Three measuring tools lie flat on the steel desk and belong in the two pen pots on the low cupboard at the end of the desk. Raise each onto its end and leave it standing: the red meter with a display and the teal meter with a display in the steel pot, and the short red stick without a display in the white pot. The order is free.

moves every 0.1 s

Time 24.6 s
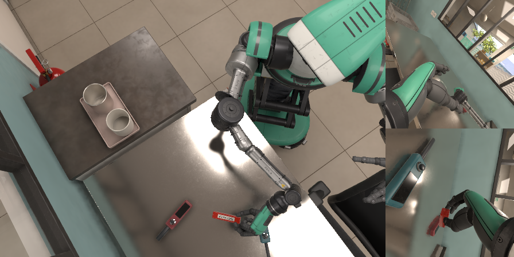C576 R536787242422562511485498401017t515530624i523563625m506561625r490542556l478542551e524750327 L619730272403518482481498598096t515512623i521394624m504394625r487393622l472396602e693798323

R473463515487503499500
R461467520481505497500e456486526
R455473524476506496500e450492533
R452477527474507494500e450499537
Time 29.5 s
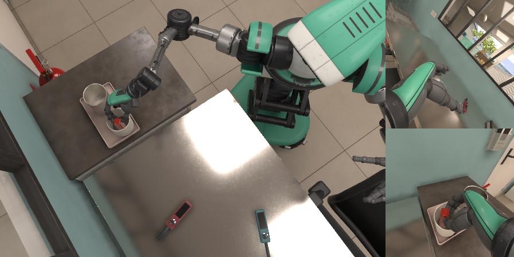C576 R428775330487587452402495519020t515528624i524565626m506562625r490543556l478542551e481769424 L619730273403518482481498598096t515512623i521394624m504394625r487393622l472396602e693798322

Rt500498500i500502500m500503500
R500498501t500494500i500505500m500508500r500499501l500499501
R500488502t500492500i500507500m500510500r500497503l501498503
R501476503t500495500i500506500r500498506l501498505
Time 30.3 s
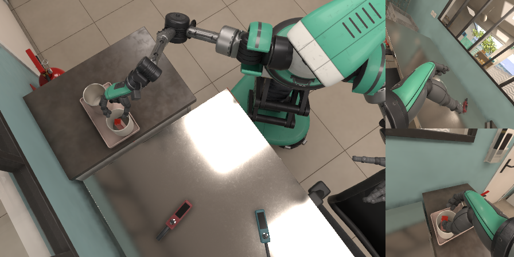C576 R431759329486586452401490511038t515521624i523573626m506573625r490540562l479539556e479767418 L619730273403518482481498598096t515512623i521394624m504394625r487393622l472396602e693799322

R525493470501479516500t500492500i500508500m500508500r500500502l500500502e500501502
R524502472502478517500t500489500i500511500m500511500r500500502e502504507
R522506474502479517500r500500502l500500502e503506507 Le500500500
R521508475502479517500
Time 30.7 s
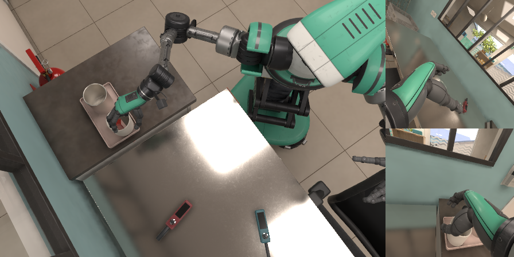C576 R441758316481584450407468481057t515511624i523583626m506583625r490540565l478539559e480768419 L619730273403518482481498598096t515512623i521394624m504394625r487393622l472396602e693799322

R520509475502479517500r500500501
R520510475503479518500
R520509474503479518500
R520510474504480518500
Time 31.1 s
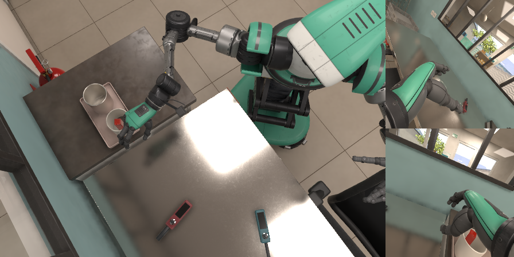C576 R448761306477582447425450456060t515509624i523584626m506584625r490540566l478539560e480768421 L619730273403518482481498598096t515512623i521394624m504394625r487393622l472396602e693798322

R520510475504480518500
R520511475505480518500
R520510475505480518500
R520510474505481518500
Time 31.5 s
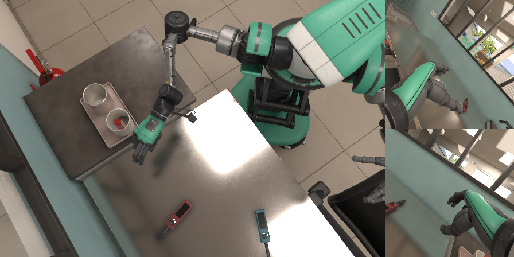C576 R457766294471579446461438432060t515509624i523584626m506584625r490540566l478539560e479767419 L619730273403518482481498598096t515512623i521394624m504394625r487393622l472396602e693798322

R520510475506481518500
R520510475506481519500
R519509475506482519500
R519510475507482518500
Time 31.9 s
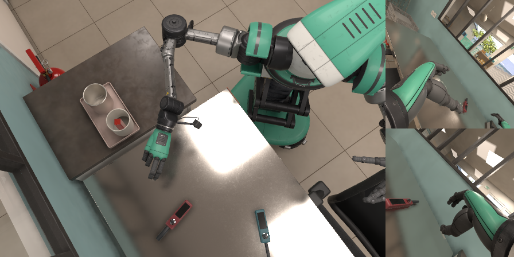C576 R464769284466576444494439421060t515509624i523584626m506584625r490540566l478539560e477764412 L619730273403518482481498598096t515512623i521394624m504394625r487393622l472396602e693798322

R520510475508482518500
R520510475508483519500
R519509475508483519500
R519509475509483519500
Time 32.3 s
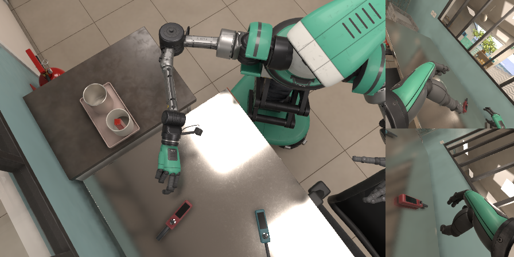C576 R473774272460572444534455417060t515509624i523584626m506584625r490540566l478539560e476762402 L619730273403518482481498598096t515512623i521394624m504394625r487393622l472396602e693798322

R519511475510483519500e498492469
R520512475510483519500e500489468
R520511474510484520500
R521515474510485519500
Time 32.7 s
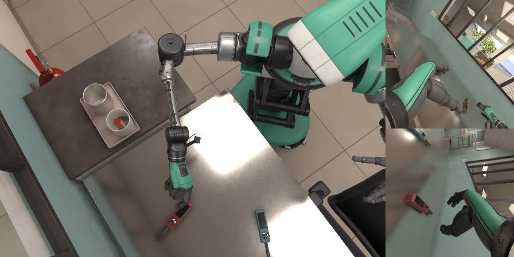C576 R480779263455570444560477423060t515509624i523584626m506584625r490540566l478539560e476758388 L619730273403518482481498598096t515512623i521394624m504394625r487393622l472396602e693798323

R521522474509488515500
R518527476507491511500
R512527484504495506500
R505524494501498502500
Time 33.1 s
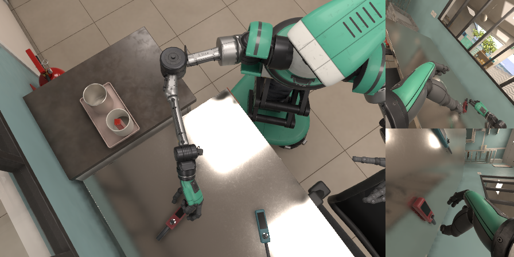C576 R488790252451567445575500433060t515509624i523584626m506584625r490540566l478539560e478757375 L619730272403518482481498598096t515512623i521394624m504394625r487393622l472396602e693798322

R501514500
R500505501
hold
hold
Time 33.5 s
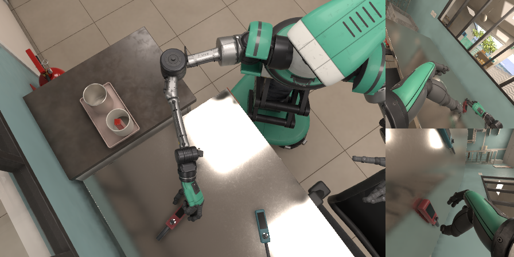C576 R488793252451567445575500434060t515509624i523584626m506584625r490540566l478539560e478758375 L619730273403518482481498598096t515512623i521394624m504394625r487393622l472396602e693798322

hold
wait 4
R497505499
R495512497
R495519495
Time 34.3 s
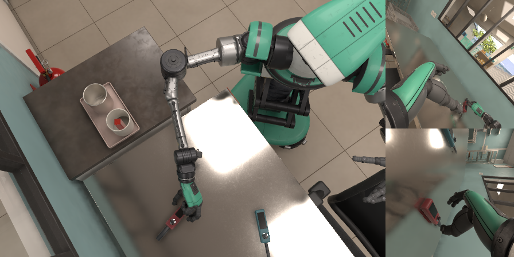C576 R487797251451567445575500434060t515509624i523584626m506584625r490540566l478539560e478759375 L619730273403518482481498598096t515512623i521394624m504394625r487393622l472396602e693798322

R495522495
R496523497e501502497
R497521498t500504500i500498500m500497500
R499515499t500510500i500492500m500492500
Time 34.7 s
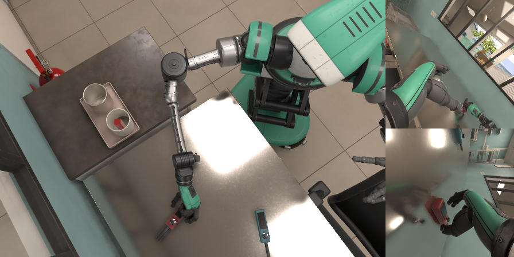C576 R486806249451567445575500434057t515511624i523583626m506583625r490540566l478539560e479760373 L619730273403518482481498598096t515512623i521394624m504394625r487393622l472396602e693798323

R500512500t500513500i500489500m500488500
R500506500t500511500i500488500m500488500
Rt500506500m500493500
Rt501503499i500497499m500498499
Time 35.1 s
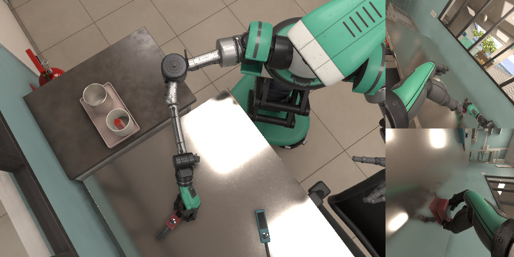C576 R486808249451567445575500434034t515522624i523571626m506571625r490540566l478539560e479761373 L619730273403518482481498598096t515512623i521394624m504394625r487393622l472396602e693798323

Rt501511498i500495499m500496499r500500497l501500498
Rt502518495i499492498m500493497
Rm500492498r500500497l501501497
Rt501518496i499490498m500490498r500500497
R500499500i499489498l501500498
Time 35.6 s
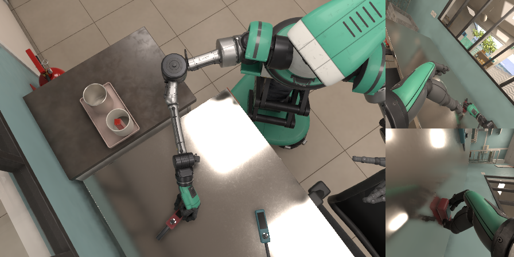C576 R486808249451567445575500434031t515525624i523571625m506570625r490540562l479540556e479761373 L619730273403518482481498598096t515512623i521394624m504394625r487393622l472396602e693798323

R500494500m500491497r500500497l500500498
R500487500l500500498
R500479501t501518495r500501497l500500498
R500474501
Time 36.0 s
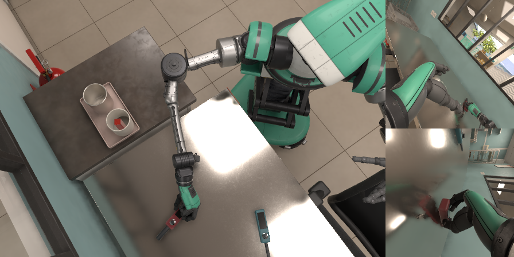C576 R485804249451567445575500434030t515525624i524570626m506569625r490540559l479540554e479760373 L619730272403518482481498598096t515512623i521394624m504394625r487393622l472396602e693798323

R500471501r500501498l500501498
R501472500
R501481500
Rr500501499l500501499
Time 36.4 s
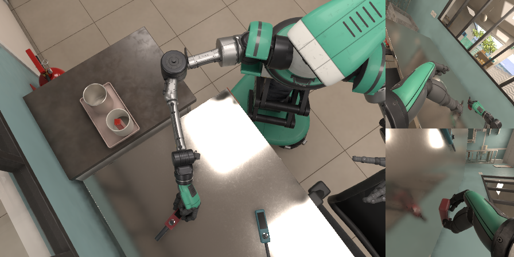C576 R486794249451567445575500434030t515525624i524570626m506569625r490541557l478541552e479758373 L619730273403518482481498598096t515512623i521394624m504394625r487393622l472396602e693798323

hold
hold
R499486501499500500500r499501499
R498473504498502498500
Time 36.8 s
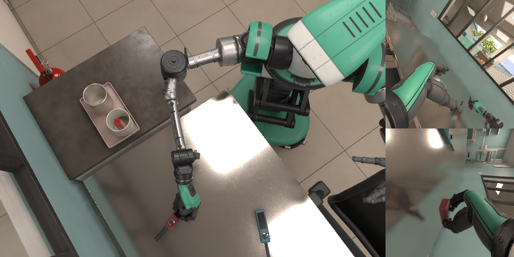C576 R485790249451567444575499433030t515525624i524570626m506569625r490542556l478542551e479758373 L619730272403518482481498598096t515512623i521394624m504394625r487393622l472396602e693798323

R492463512495505494500
R485462521493509490500
R477464528490513486500
R475471531488516483500
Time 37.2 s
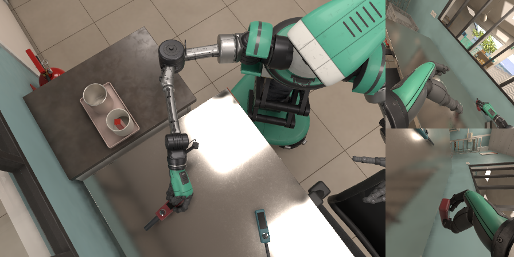C576 R478775259453568444562480424030t515525624i524570626m506569625r490542556l478542551e476758383 L619730273403518482481498598096t515512623i521394624m504394625r487393622l472396602e693798323

R475476532488517482500
R476478531488517482500
R476480531488518482500
R475480531488518481500
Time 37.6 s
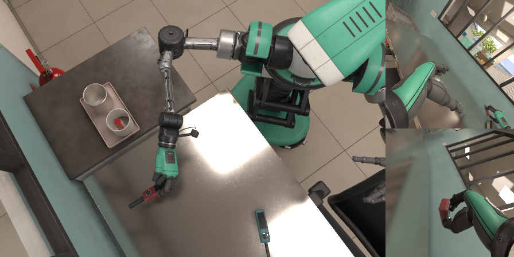C576 R470767270456569443536455418030t515525624i524570626m506569625r490542556l478542551e475760399 L619730273403518482481498598096t515512623i521394624m504394625r487393622l472396602e693798323

R475481532488518481500
R475481532489518481500e503508528
R475481532489518481500e503509524
R475482531490518481500e504509521
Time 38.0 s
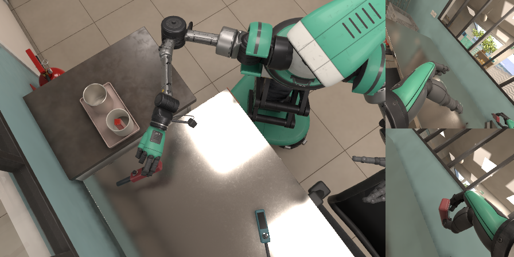C576 R458758285460571442495435424030t515525624i524570626m506569625r490542556l478542551e477764411 L619730273403518482481498598096t515512623i521394624m504394625r487393622l472396602e693799322

R475481531490518481500e504508518
R475482532490519481500e504507515
R475481532490519481500e503506512
R474481532491519482500e503505510
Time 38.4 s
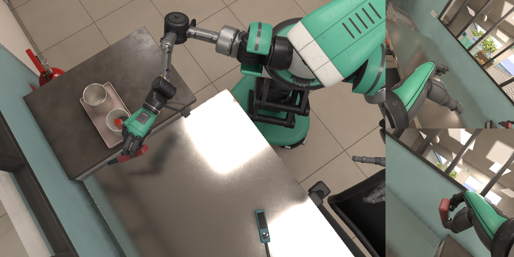C576 R447751298464573441457431441030t515525624i524570626m506569625r490542556l478542551e479767418 L619730273403518482481498598096t515512623i521394624m504394625r487393622l472396602e693798322

R474482532491519481500e503504506
R475482532491519481500e502503503
R475481532492519481500e500501499
R475481532492520481500e499499496
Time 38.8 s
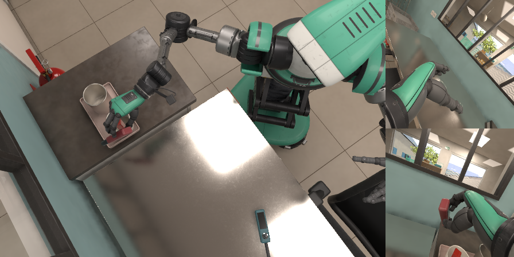C576 R438744310467574441429440463030t515525624i524570626m506569625r490542556l478542551e480768420 L619730273403518482481498598096t515512623i521394624m504394625r487393622l472396602e693798322

R475482531492520481500t503517495i498489497m500493498r500501500
R475482531493520482500
R474482531493520482500
R474482531493520481500
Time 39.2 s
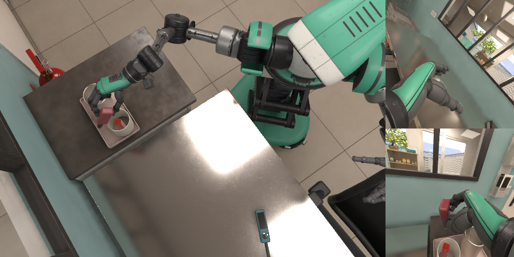C576 R426736326470575441408462498030t515525624i523570626m506568625r490543556l478542551e479766418 L619730273403518482481498598096t515512623i521394624m504394625r487393622l472396602e693798323

R474482532494520481500
R474482533494520482500
R471481535494520482500
R469482538495519483500
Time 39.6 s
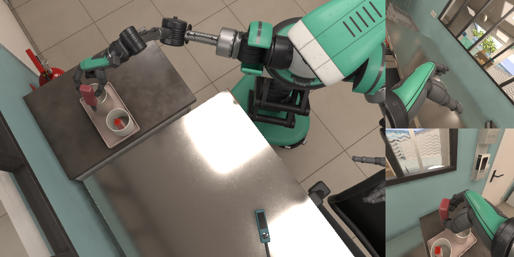C576 R416729338474577442404486525030t515525624i523570626m506568625r490543556l478542551e477761411 L619730273403518482481498598096t515512623i521394624m504394625r487393622l472396602e693798323

R469490538496514487500
R473500534498509492500
R482512522
R492519510
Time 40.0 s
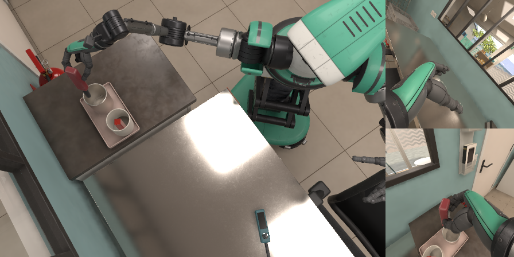C576 R405730352476578442408500539030t515525624i523570626m506568625r490543556l478542551e477759409 L619730273403518482481498598096t515512623i521394624m504394625r487393622l472396602e693798323

R498515502
R500505500500500500500
hold
hold
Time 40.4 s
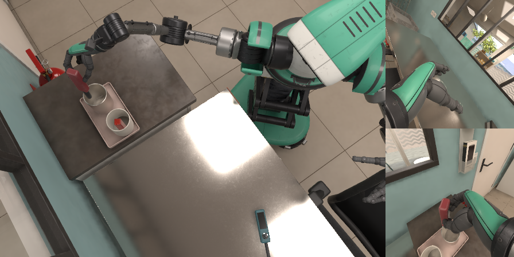C576 R405733353475578443408500539030t515525624i523570626m506568625r490543556l478542551e477761411 L619730273403518482481498598096t515512623i521394624m504394625r487393622l472396602e693798323

R501505500
R501513499501500500500
R501520499503501499500e500509507
R501524498504501499500e502508507
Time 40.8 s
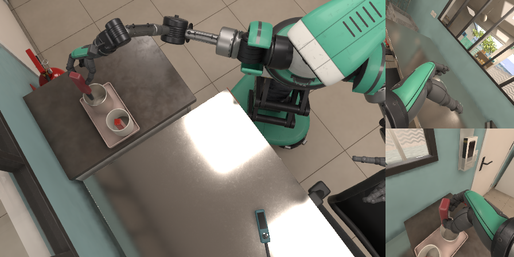C576 R405739352476580445408499540030t515525624i523570626m506568625r490543556l478542551e478763414 L619730273403518482481498598096t515512623i521394624m504394625r487393622l472396602e693798323

R501528497505501498500e502508508
R501531497506501498500e502506509
R500532497507501498500e502506508
R499532497506500498500e502505507
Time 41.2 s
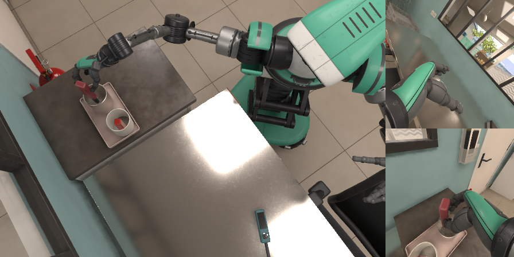C576 R405753351477585453409498541030t515525624i523570626m506568625r490543556l478542551e479766417 L619730273403518482481498598096t515512623i521394624m504394625r487393622l472396602e693798322

R499529496504500498500e502505507
R500524498503500499500e503504506
R500517499e503504505
R500512499e503504504
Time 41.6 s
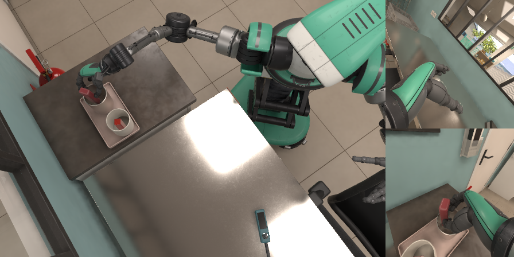C576 R405762350478587456409498541030t515525624i523570626m506568625r490543556l478542551e480768420 L619730273403518482481498598096t515512623i521394624m504394625r487393622l472396602e693798322

R500506499
hold
hold
hold
hold
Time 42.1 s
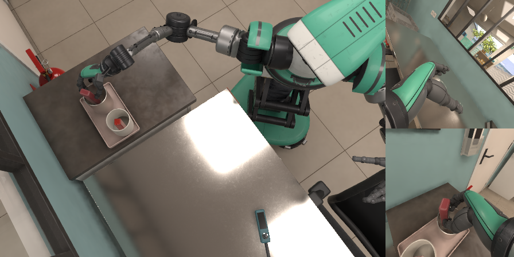C576 R405764350478587456409498541030t515525624i523570626m506568625r490543556l478542551e480769421 L619730273403518482481498598096t515512623i521394624m504394625r487393622l472396602e693798323

R500499501
R500500500500501499500
R499501498502501499500
R499501496503500499500
R499502496504500499500t501517496i499489497m500494498
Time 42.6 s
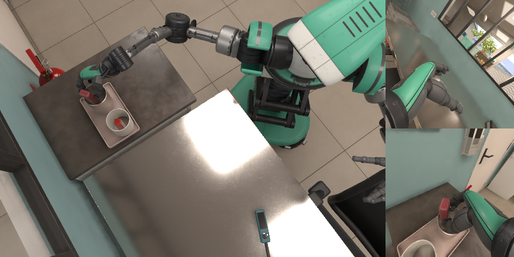C576 R405764350479588457409498541030t515525624i523570626m506568625r490543556l478542551e479768419 L619730273403518482481498598096t515512623i521394624m504394625r487393622l472396602e693798323

R499502498503500499500t500509498i500494499m500497499
R499502499t501500500i499500500m500499500
R500502500t501499500i500501500m500501500
Rt500498500i499502500m500502500
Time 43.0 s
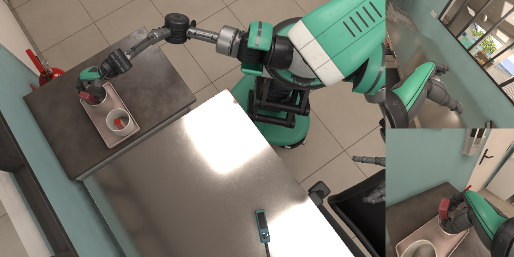C576 R404765349480589460409498541031t515524624i523571626m506569625r490543556l478542551e479767418 L619730273403518482481498598096t515512623i521394624m504394625r487393622l472396602e693798323

Rt500498500i500502500m500503500
Rt500498500i500503500m500504500
R502494504t500492500i500507500m500509500r500498503l501498502
R505485511t500489500i500509499m500511500r500499503l500499503
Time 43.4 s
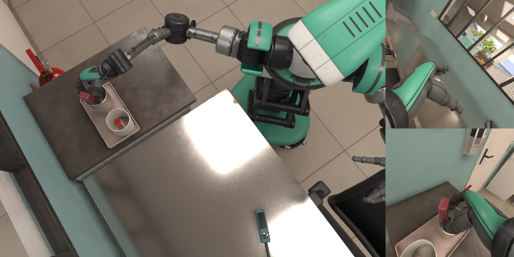C576 R405765349480589460409498541040t515520624i523576626m506574625r490543557l478541552e479767418 L619730273403518482481498598096t515512623i521394624m504394625r487393622l472396602e693798323

R512474516r500498507l500498506
R521467517500498500500i500504500r500499505
R533469506501494502500r500500504l500500503
R546477489501488505500r500500502l501500502
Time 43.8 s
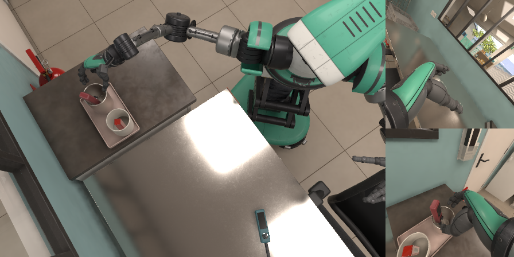C576 R413753354480589459408497538057t515511624i523583625m506583625r490541563l478539558e480767420 L619730273403518482481498598096t515512623i521394624m504394625r487393622l472396602e693798323

R551487476502482508500t500498500i500501500m500502500r500500502e503506505
R548494472502477510500e504511506
R543498471502475511500r500499501l500500501
R539499473502474511500
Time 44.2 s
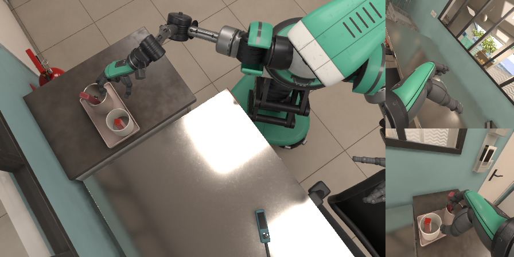C576 R433749343480588456402482509060t515510624i523584625m506584625r490541565l479539559e481771423 L619730272403518482481498598096t515512623i521394624m504394625r487393622l472396602e693798322

R537502474502474511500r500500501
R537502473501474512500
R537503472501474512500
R537503472501474512500e503508504
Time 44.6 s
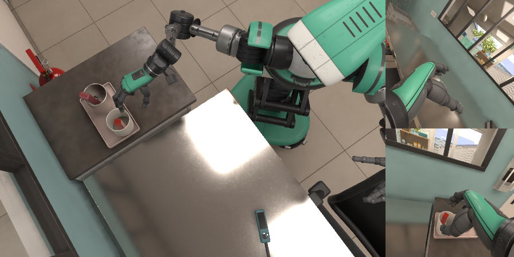C576 R448750332482586452410466473060t515509624i523584625m506584625r490540566l478539560e483773426 L619730273403518482481498598096t515512623i521394624m504394625r487393622l472396602e693798323

R536504473500474513500e504508504
R536504472500474513500e503506504
R536503473500475513500e501503501
R536507473500475513500
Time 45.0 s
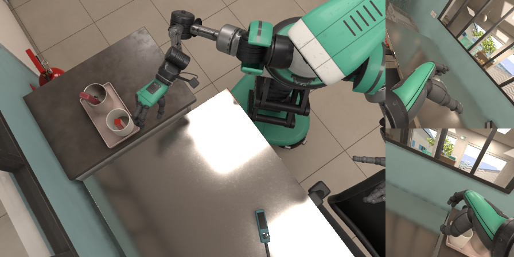C576 R463751320485584447433452443060t515509624i523584625m506584625r490540566l478539560e484775427 L619730273403518482481499598096t515512623i521394624m504394625r487393622l472396602e693798323

R536507471500475514500
R535506471499475514500
R536507473499475514500
R536507473499475514500
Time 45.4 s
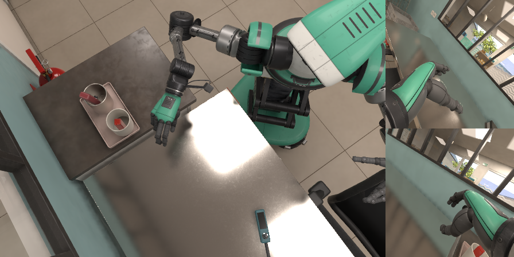C576 R477754308488581443468442425060t515509624i523584625m506584625r490540566l478539560e483774426 L619730273403518482481498598096t515512623i521394624m504394625r487393622l472396602e693798322

R536508472499476515500e494494487
R535509471498476515500e493494484
R535509472498476515500
R534510472498476515500
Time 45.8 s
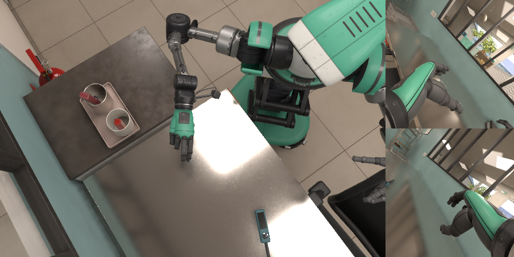C576 R492758296492578439508439421060t515509624i523584625m506584625r490540566l478539560e480771420 L619730273403518482481498598096t515512623i521394624m504394625r487393622l472396602e693798323

R535509472498476515500
R535510472498477515500
R535511472498477516500
R534512472497477516500
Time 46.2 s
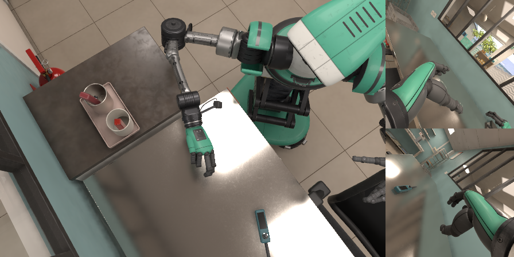C576 R507762284496576435547444432060t515509624i523584625m506584625r490540566l478539560e477764409 L619730273403518482481498598096t515512623i521394624m504394625r487393622l472396602e693798322

R534512472497478516500
R534512473497478516500
R534512473496478516500
R534513473496478516500e503484459
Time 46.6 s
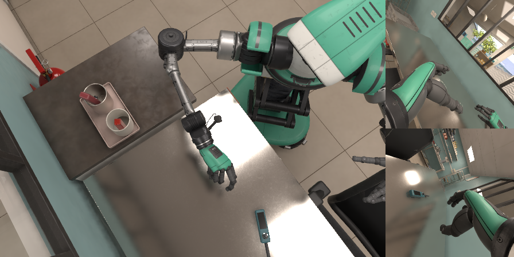C576 R521767273501573432578456455060t515509624i523584625m506584625r490540566l478539560e476757393 L619730273403518482481498598096t515512623i521394624m504394625r487393622l472396602e693798322

R534513473496478517500e506485456
R534513473495478517500e510487455
R535515472495478517500
R536515471494479517500
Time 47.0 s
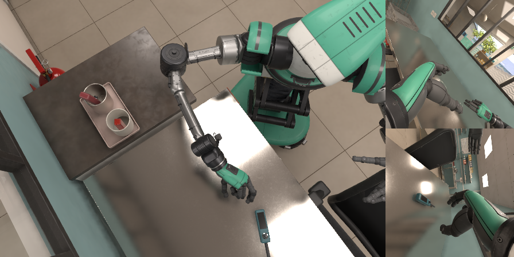C576 R534772262506570429595473482060t515509624i523584625m506584625r490540566l478539560e479752373 L619730273403518482481498598096t515512623i521394624m504394625r487393622l472396602e693798322

R539518470495480517500
R542521467495482515500e528496449
R542524468496486511500
R536527472497492507500
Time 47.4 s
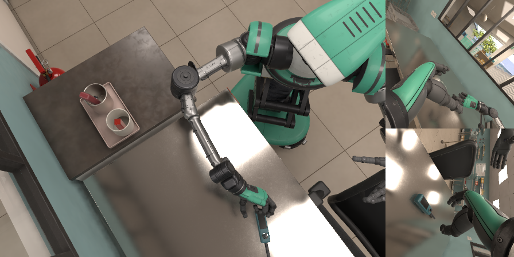C576 R553782247512567427599496513060t515509624i523584625m506584625r490540566l478539560e490751352 L619730273403518482481498598096t515512623i521394624m504394625r487393622l472396602e693798322

R525528480498497504500
R512527489
R504520497
R500509500
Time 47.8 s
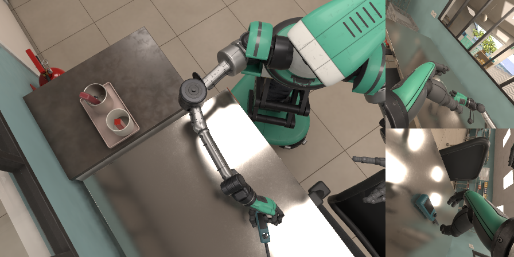C576 R560793241512567427599500516060t515509624i523584625m506584625r490540566l478539560e495755345 L619730272403518482481498598096t515512623i521394624m504394625r487393622l472396602e693798322

hold
hold
hold
R501506498
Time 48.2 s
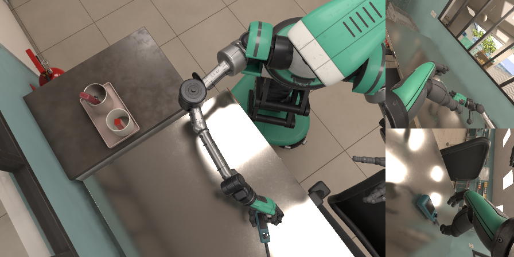C576 R560793241512567426599500516060t515509624i523584625m506584625r490540566l478539560e495756345 L619730273403518482481498598096t515512623i521394624m504394625r487393622l472396602e693798322

R502512495
R503519494e505507494
R503522494500499500500e506509493
R502524495e505511494
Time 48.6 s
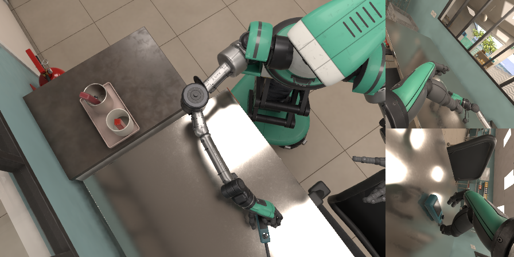C576 R561802239513567427599500517060t515509624i523584625m506584625r490540566l478539560e497759343 L619730273403518482481498598096t515512623i521394624m504394625r487393622l472396602e693798322

R502522496t500504500i500497500m500497500
R501517498t500510500i500492500m500492500
R501511500t500513500i500488500m500488500
R500506501t500511500i500488500m500488500
